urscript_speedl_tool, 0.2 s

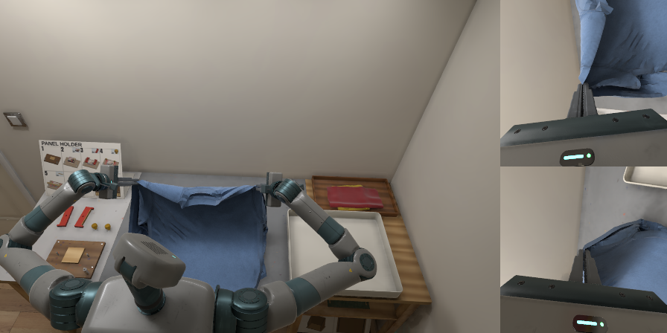R 56 1021 909, -34 67 66, -4 69 -72, 4. L -474 1023 936, 40 67 63, -4 70 -72, 2. Base. Camera 1349, 1 70 71, 100 -2 0

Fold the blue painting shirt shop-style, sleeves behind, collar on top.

speedl(in_tool([-0.015, 0.035, -0.029, 0.00, 0.00, 0.00]), a=5) # right
rq_move(255) # right
speedl(in_tool([0.011, 0.032, -0.031, 0.00, 0.00, 0.00]), a=5) # left
rq_move(253) # left
set_base([0.044, 0.000, 0.00])
